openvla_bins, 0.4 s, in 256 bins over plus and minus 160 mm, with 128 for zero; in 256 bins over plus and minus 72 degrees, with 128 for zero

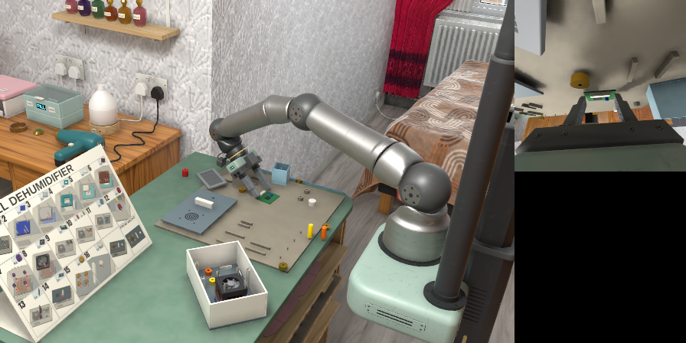R 13 56 1777, 56 83 1, 54 -37 75, 52. Base. Camera 921, 5 -88 -47

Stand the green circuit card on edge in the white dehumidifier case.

128 128 128 128 128 128 61 128 128 128
